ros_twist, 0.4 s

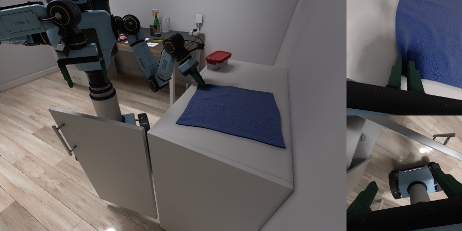R 419 34 894, 0 0 -100, 0 -100 0, 110. L 422 490 817, 43 50 -75, 80 -60 6, 11. Camera 1031 169 1155, -76 23 -61, 29 96 -1

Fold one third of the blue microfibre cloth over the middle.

right_twist: {linear: {x: 0.000, y: 0.000, z: 0.000}, angular: {x: 0.00, y: 0.00, z: 0.00}}
right_gripper: {position: 0.110}
left_twist: {linear: {x: 0.001, y: -0.001, z: 0.001}, angular: {x: 0.00, y: 0.00, z: -0.01}}
left_gripper: {position: 0.006}
